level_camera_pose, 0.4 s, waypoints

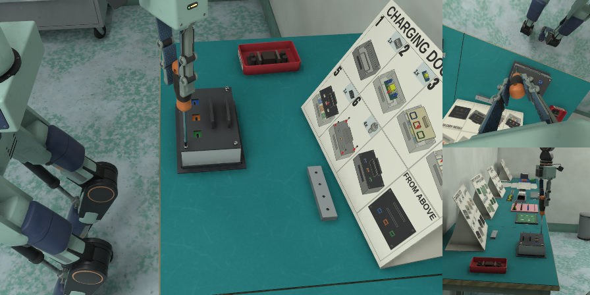R -72 454 577, -1 100 -1, -66 0 75, 31. Base. Camera 687, 0 74 68, 100 0 0
R482613394499600499434500575031 B500500500

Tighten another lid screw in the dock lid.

R483612394501600499426501567000
